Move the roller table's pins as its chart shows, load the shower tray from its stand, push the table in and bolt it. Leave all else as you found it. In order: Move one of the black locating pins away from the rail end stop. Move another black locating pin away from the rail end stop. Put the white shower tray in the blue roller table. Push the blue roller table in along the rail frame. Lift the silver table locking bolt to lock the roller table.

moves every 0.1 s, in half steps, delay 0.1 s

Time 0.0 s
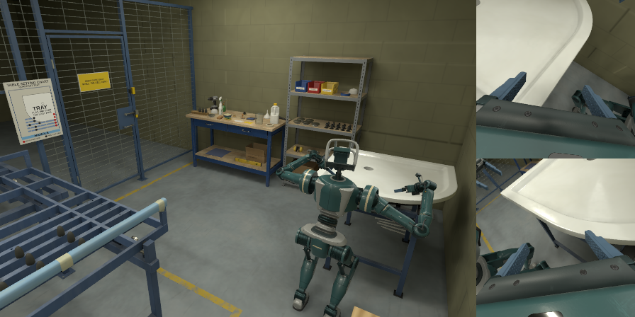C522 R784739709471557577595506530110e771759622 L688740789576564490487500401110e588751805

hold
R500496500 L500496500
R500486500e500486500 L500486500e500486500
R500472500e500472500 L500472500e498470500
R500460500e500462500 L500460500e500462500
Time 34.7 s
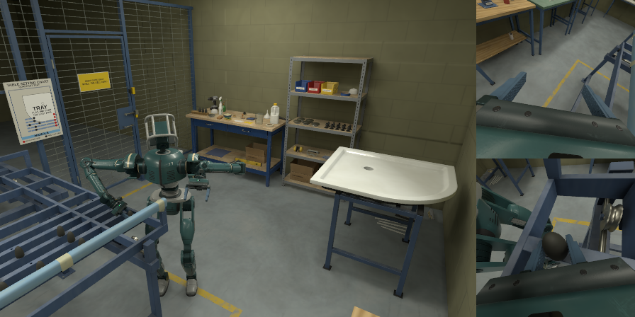C522 R318779677577564494491500400040e233700725 L440704608493553415400500508110e500694701

hold
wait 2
R500500500500500500523
hold
hold
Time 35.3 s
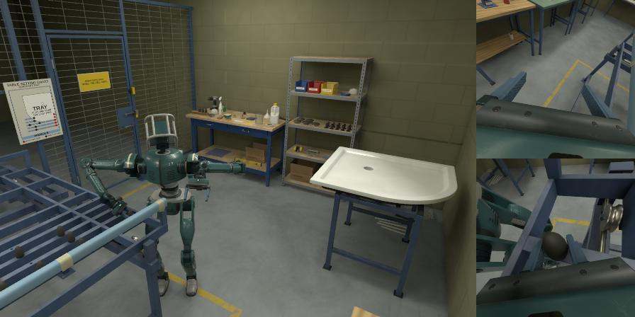C522 R318779677577564494492500400046e233700725 L440704608493553416400500508110e500694701

hold
hold
R498494500
R494486502
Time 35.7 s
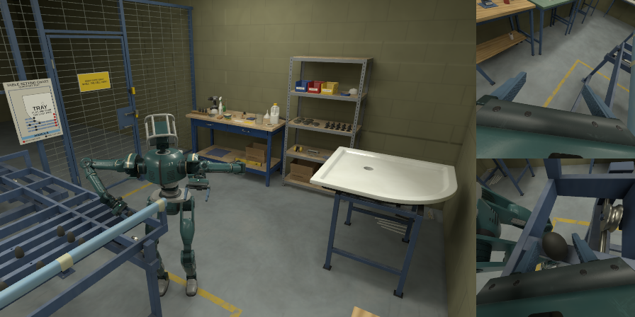C522 R318778677577564494492500400063e233700725 L440704608493553416400500508110e500694701

R490472502
R486458502500500500505
R484444502
R482434502500500500503
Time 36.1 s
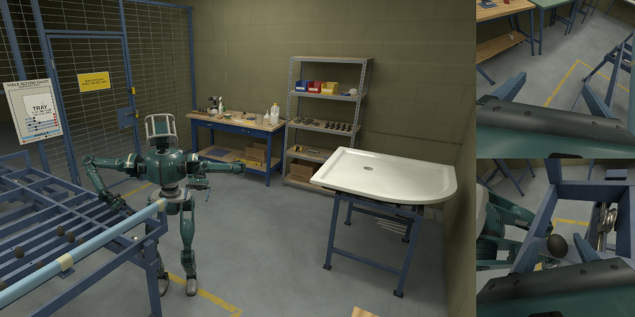C522 R316771678576564494491500400068e234698731 L440704608493553416400500508110e500694701

R480434494500504500500
R476442482500510500500
R470460462500520498500e510504528
R465480442500528498500e502506510
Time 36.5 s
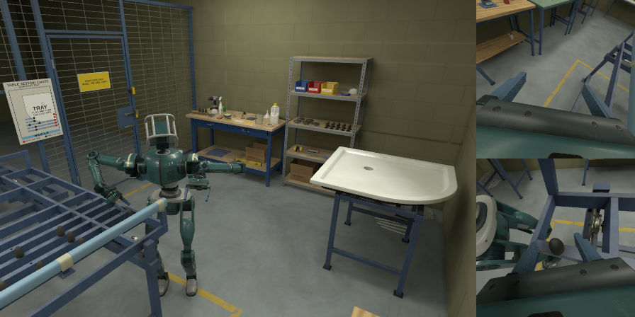C522 R311758675576565489486500401070e237695743 L440704608493553415400500508110e500694701

R461494430500534500500e498508494
R461500426500536500500
R459500424500536500500
R459500424500538500500
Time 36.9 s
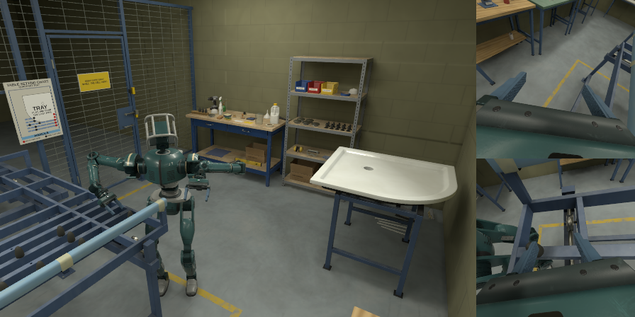C522 R302756660571564471461500408070e237696743 L440704608493553416400500508110e500694701

R457502426500538500500
R457502426500538500500
R457500426500538500500
R457500426500538500500
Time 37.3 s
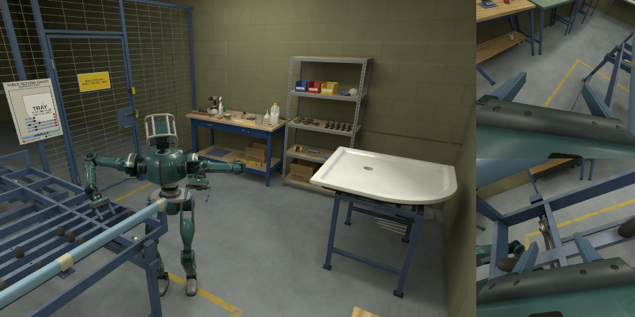C522 R294756645561564454440501420070e235696737 L440704608493553416400500508110e500694701

R455502428500538500500
R455502428500538502500
R455502428500538502500
R455500430500538500500
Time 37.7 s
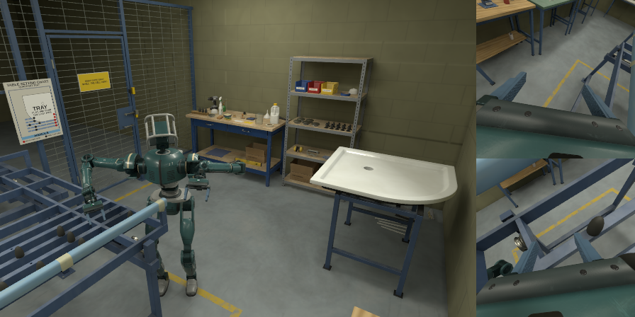C522 R283757627544565437418500443070e234695729 L440704608493553415400500508110e500694701

R453500430500538500500
R451502429500538500500
R451500429500538500500
R453500430500540500500
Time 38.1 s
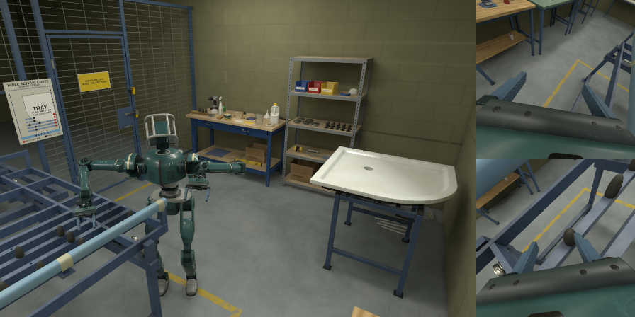C522 R273757611525564428405500468070e233698719 L440704608493553416400500508110e500694701

R453500430500540502500
R451500431500538502500
R451500431500538500500
R453502434500538500500
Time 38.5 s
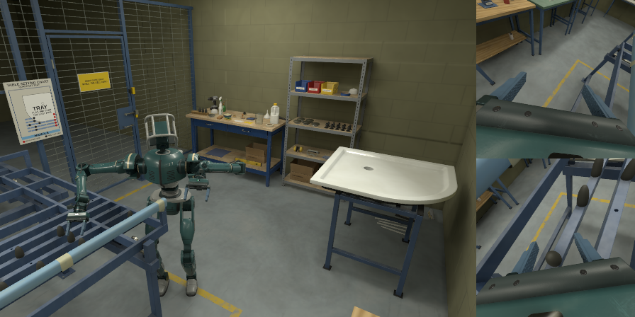C522 R263757596503564424400500496070e234703707 L440704608493553416400500508110e500694701

R455502434500536500500e517516434
R455504434500534500500e521512432
R457506434500526500500e523512436
R459512436502516500500
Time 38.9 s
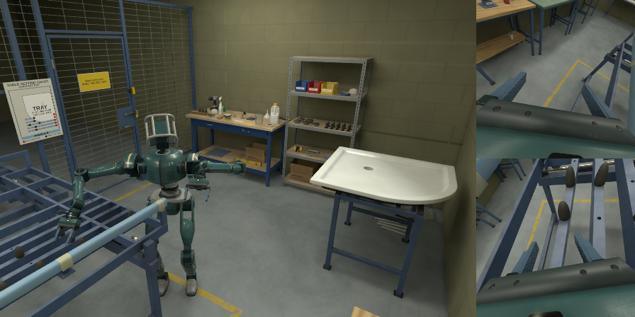C522 R255757583486564425402501519070e237707694 L440704608493553416400500508110e500694701

R461514440500508502500
R465516442
R472514456
R482508470
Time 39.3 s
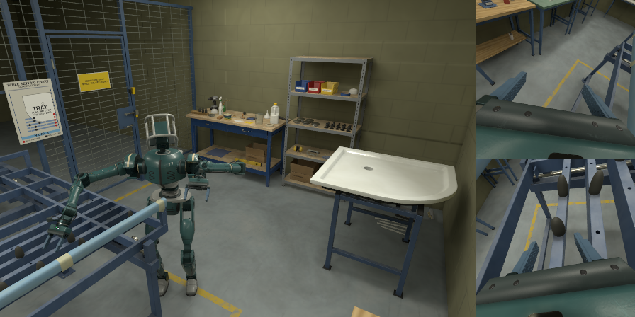C522 R246761567480564426404500527070e242710682 L440704608493553416400500508110e500694701

R492504486
R496502496
hold
hold
hold
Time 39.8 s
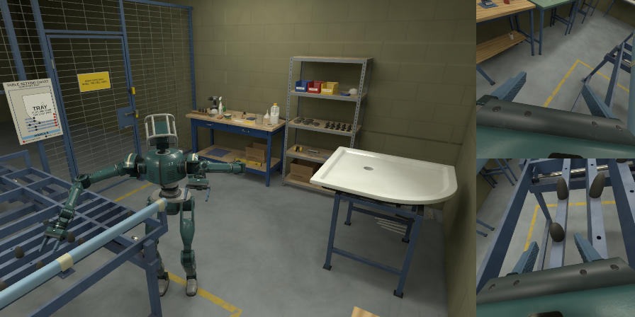C522 R244762565479564426404500526070e245711679 L440704608493553416400500508110e500694701

R498510494500500500497
R494522484
R492536472
R488544464502500498494
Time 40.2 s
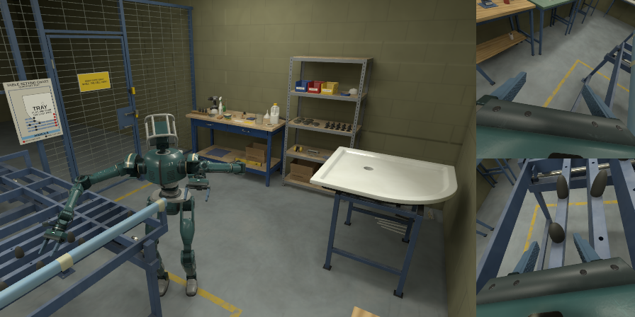C522 R243765562480564426404500527067e246712677 L440704608493553416400500508110e500694701

R486548462
R488546462500500500493
R490536466
R492526472
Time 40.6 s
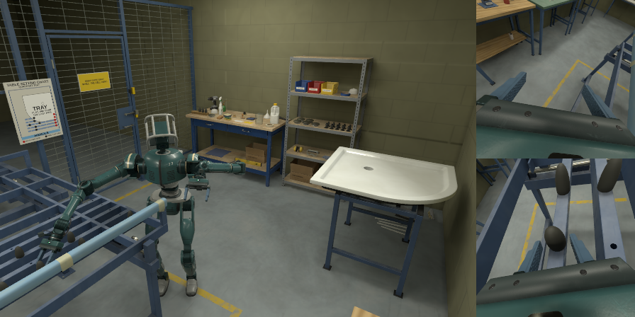C522 R241774555480565427404500526054e254717668 L440704608493553416400500508110e500694701

R492518480
R494512486
R498506492
R500502498498500500497
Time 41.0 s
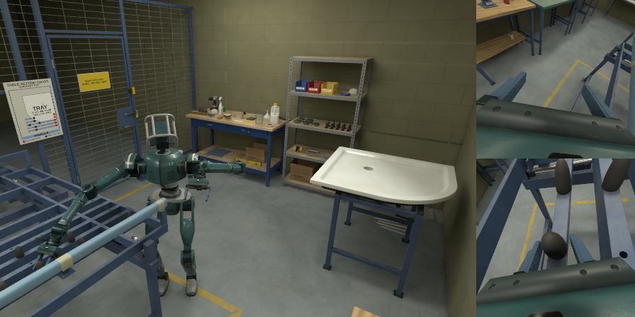C522 R239779550480565427404500526054e261720662 L440704608493553416400500508110e500694701

hold
R498500500500500500460
R500500500500500500460
R500498500500500500460
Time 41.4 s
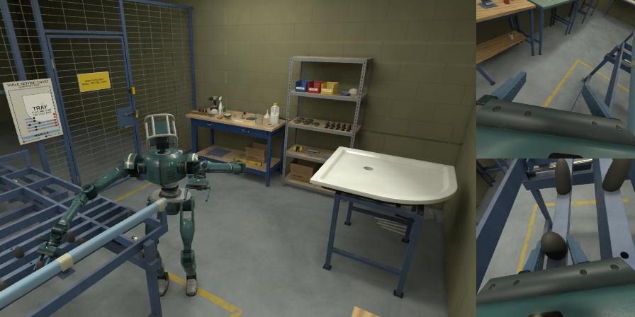C522 R239779550480565426403501526040e262721662 L440704608493553416400500508110e500694701

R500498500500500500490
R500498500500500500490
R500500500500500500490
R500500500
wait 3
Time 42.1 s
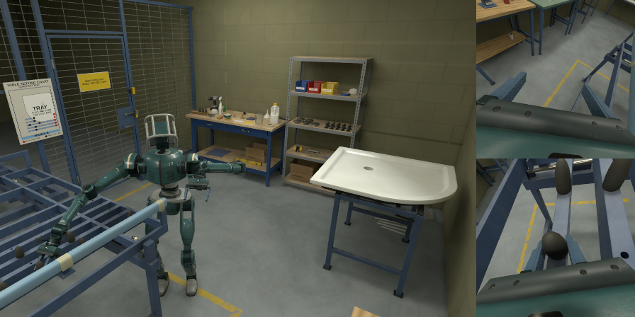C522 R239779550480565426404500526039e262720662 L440704608493553416400500508110e500694701

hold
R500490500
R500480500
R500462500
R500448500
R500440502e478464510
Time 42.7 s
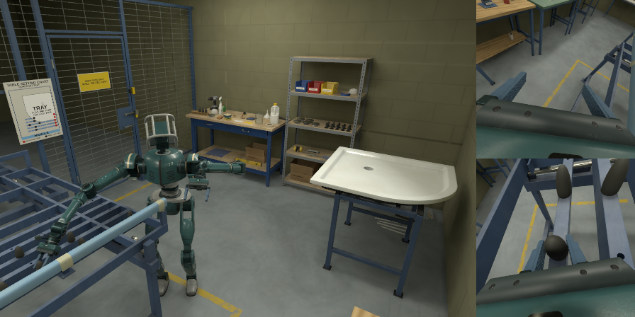C522 R239774550480564426404500526040e260718663 L440704608493553416400500508110e500694701

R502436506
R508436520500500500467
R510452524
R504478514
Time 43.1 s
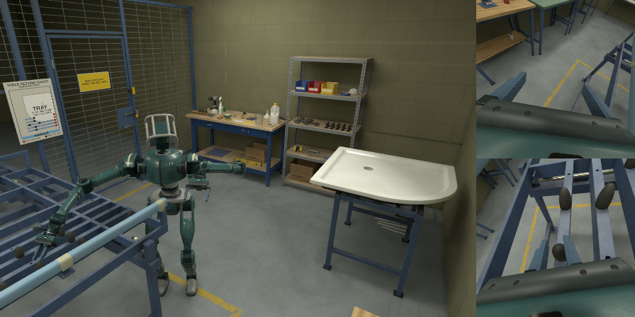C522 R240762551480564426404500526029e254711667 L440704608493553416400500508110e500694701

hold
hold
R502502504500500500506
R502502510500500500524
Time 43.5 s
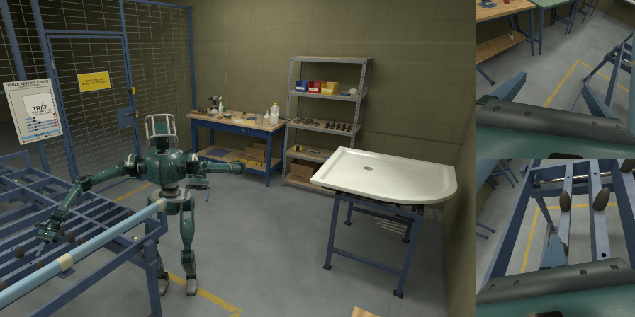C522 R241758554480564426404500526000e252709669 L440704608493553416400500508110e500694701

R502506518
R506508526500500500535
R508510530
R508510532500500500539
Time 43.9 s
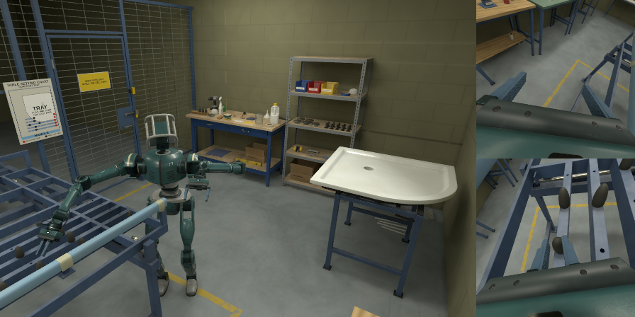C522 R241759557480564426404500526029e249709672 L440704608493553416400500508110e500694701

R508510532
R508508530500498500523
R506506520
R502504512
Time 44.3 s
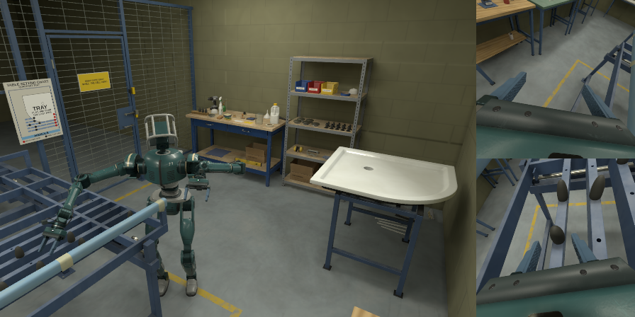C522 R243761564480564426403500526065e245709678 L440704608493553416400500508110e500694701

R502504506
hold
R500500500
hold
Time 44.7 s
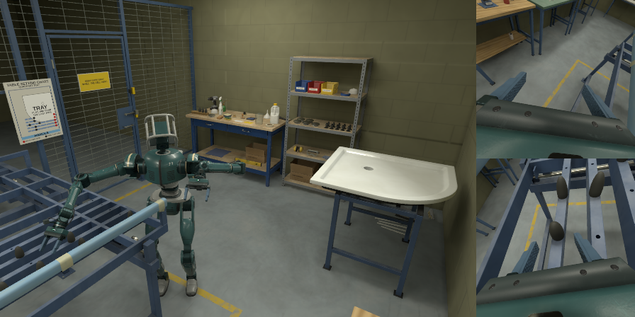C522 R244761566481564426403500526070e244709680 L440704608493553416400500508110e500694701

hold
R498508492
R496520482500500500495
R492536470
R490546460500502500494
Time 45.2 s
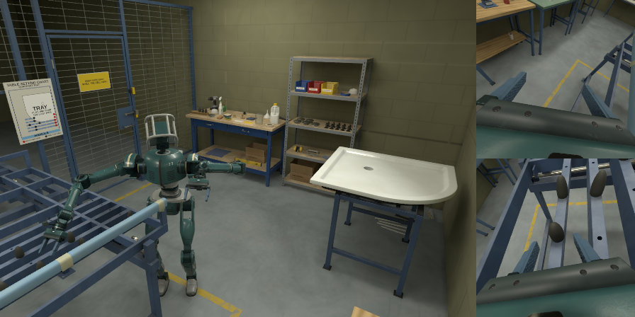C522 R243764563481564426403500526065e245710678 L440704608493553416400500508110e500694701

R488548458
R488546460500500502493
R488536466
R492528472
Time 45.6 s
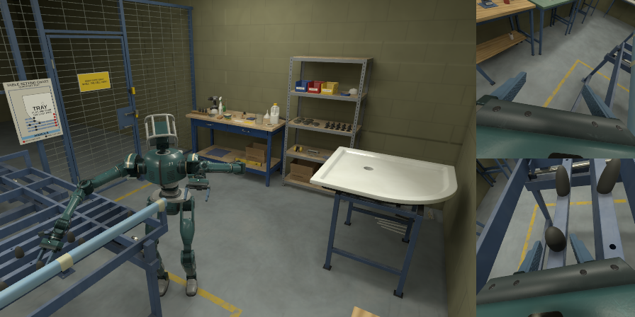C522 R241773555480564426403500526054e253716668 L440704608493553416400500508110e500694701

R494518478
R496512484
R496506492
R498502498500500500497
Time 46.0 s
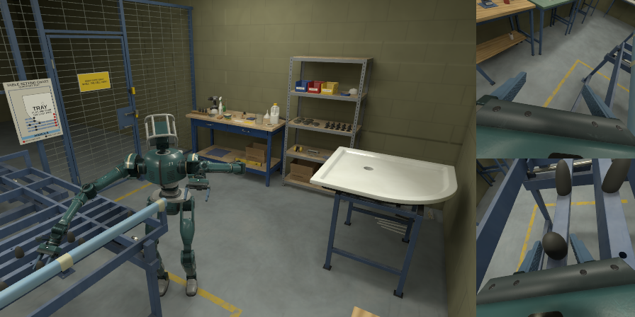C522 R239778550480564426403500526055e261719662 L440704608493553416400500508110e500694701

R500500500
R500500500500502500460
R500500500500500500460
R500500500500500500460
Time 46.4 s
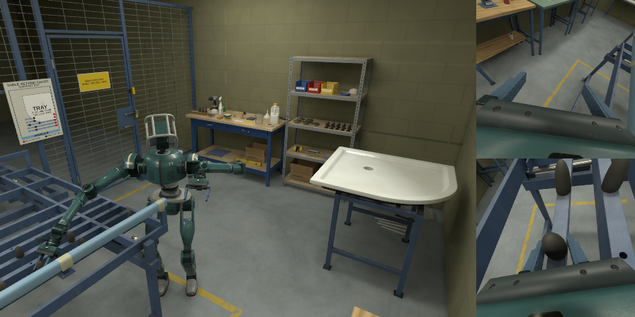C522 R239778550479564426404500527040e261720662 L440704608493553416400500508110e500694701

R500500500500500500490
R500500500500500500490
R500500500500500500490
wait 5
R500492500
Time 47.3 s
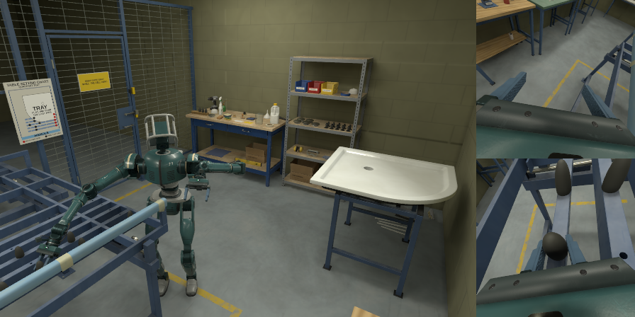C522 R239778550480564426404500526039e261720662 L440704608493553416400500508110e500694701

R500480500
R500462500
R500448500
R500438502
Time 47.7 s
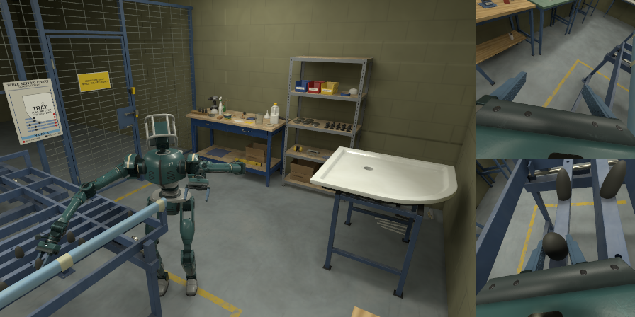C522 R239773550479564426404499526039e259717662 L440704608493553416400500508110e500694701

R502434506
R508434520e466460526
R516436536
R523444556500496500500
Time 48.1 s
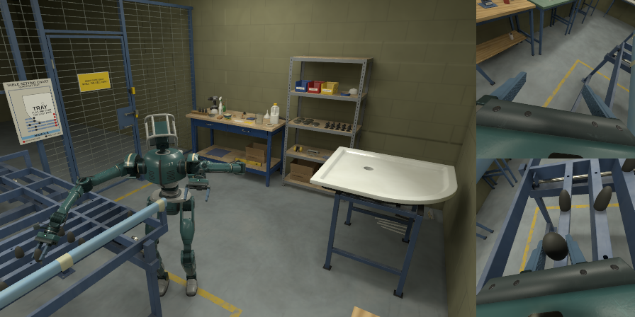C522 R240759553479564426404499527039e254710667 L440704608493553416400500508110e500694701

R529456570502490500500
R535470578502480498500
R539484582500472498500
R541496586500466500500
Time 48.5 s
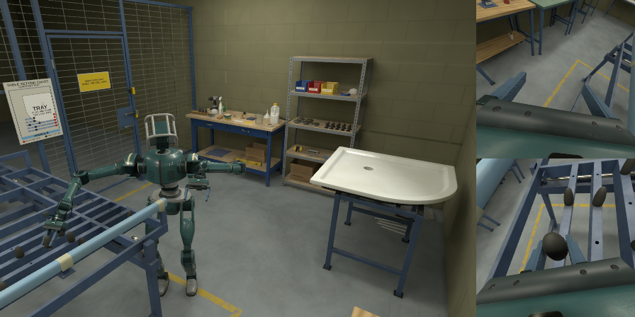C522 R247750568487564425401499517039e242705681 L440704608493553416400500508110e500694701

R543502588500462500500
R543502588500462498500
R543500588500462498500
R543502588500460500500
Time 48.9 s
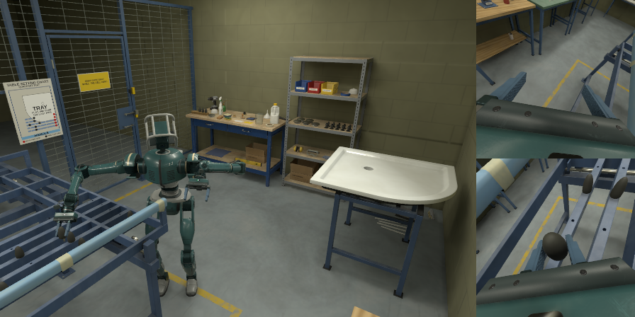C522 R256750588508564424401500490039e235703700 L440704608493553416400500508110e500694701

R543502590500460500500
R543500590500462500500
R543500590500462500500e497492570
R543500590500462500500e501496568
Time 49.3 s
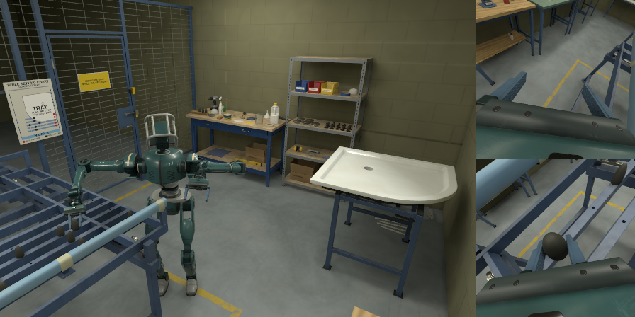C522 R264750605526564428406499466039e233699717 L440704608493553416400500508110e500694701

R543500590500462498500e503500566
R541500592500460498500
R541500592500460500500
R541500592500462500500
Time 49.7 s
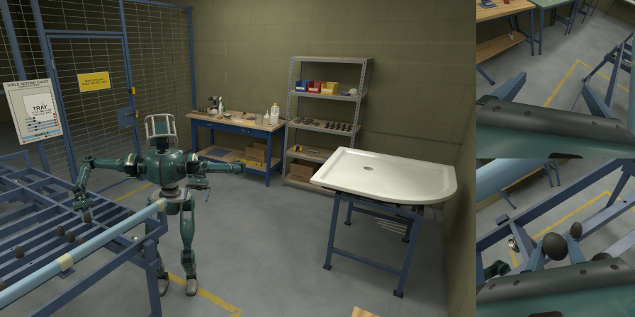C522 R272750625545564438419500441039e234699732 L440704608493553415400500508110e500694701

R541500592500462500500
R539500594500462498500e515510554
R539502594500462498500
R539500594500462500500
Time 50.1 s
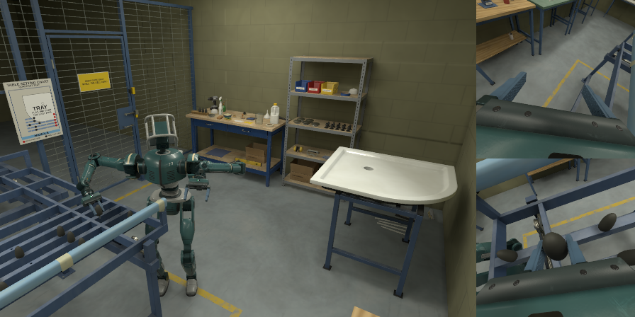C522 R282750648562564455441500419039e237699744 L440704608493553416400500508110e500694701

R539500594500460500500
R537502594500462500500
R535504590502464500500e520502540
R531514580502470500500
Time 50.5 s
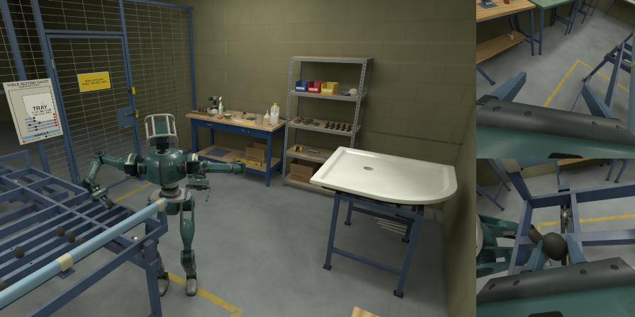C522 R290750668572565474466499406039e242699755 L440704608493553416400500508110e500694701

R525528568500478498500
R521542556
R518550544500496500500
R514554538
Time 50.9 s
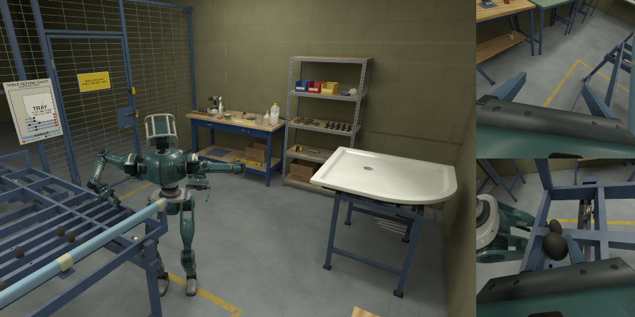C522 R295756681575564483478500402039e246699762 L440704608493553416400500508110e500694701

R512550532
R508536524
R504522516e506504510
R502510508
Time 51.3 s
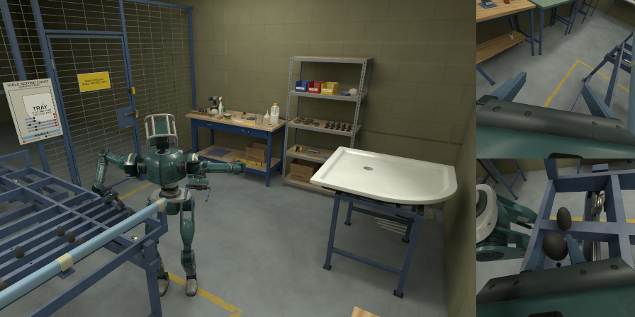C522 R298766689575564484479500402039e248698765 L440704608493553416400500508110e500694701

hold
R500500500
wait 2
R498500500
R494500502
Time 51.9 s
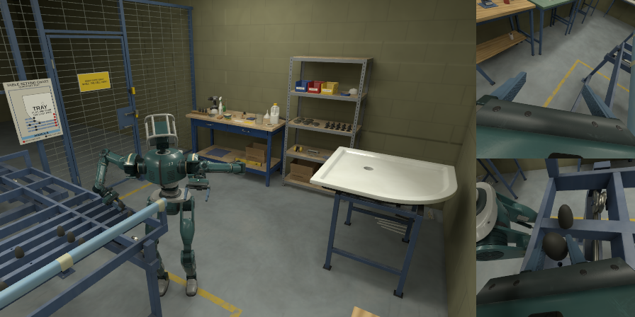C522 R298767689575564484479500402039e248698765 L440704608493553416400500508110e500694701

R490500504
R490500506
R490500506
R490500504
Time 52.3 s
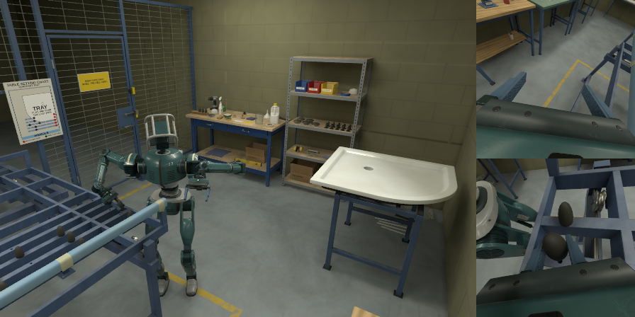C522 R297767690575564484479500402039e249698766 L440704608493553416400500508110e500694701

R490502504
R490502506
R490500506
R490500504
